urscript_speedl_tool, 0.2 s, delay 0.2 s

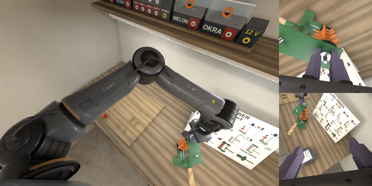R 535 287 -210, -9 69 72, 85 -32 42, 94. L 275 619 188, 1 100 0, -15 0 99, 21. Base. Camera 840, 0 79 61, 100 0 0

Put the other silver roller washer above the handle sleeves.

speedl(in_tool([0.000, 0.000, 0.000, 0.00, 0.00, 0.00]), a=5) # right
rq_move(0) # right
speedl(in_tool([0.003, 0.000, -0.006, 0.00, 0.00, 0.00]), a=5) # left
rq_move(145) # left
set_base([0.000, 0.000, 0.00])
